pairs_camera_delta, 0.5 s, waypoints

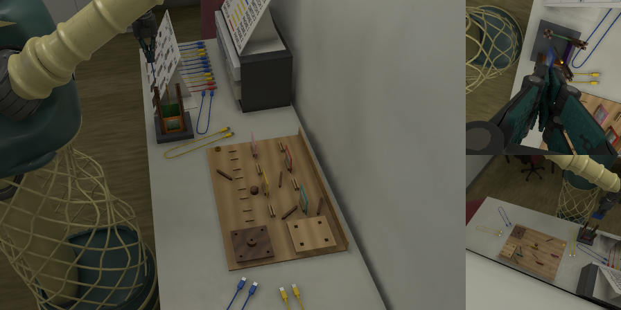R -296 -358 1654, 4 73 68, 98 -16 11, 2. Base. Camera 2068, -5 -72 -70

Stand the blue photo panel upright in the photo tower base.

position x=+2 y=+135 z=+139 rotation rx=+1.1 ry=+1.5 rz=-1.1 grip=-2 | base forward=+0 left=+0 turn_left=+0.0
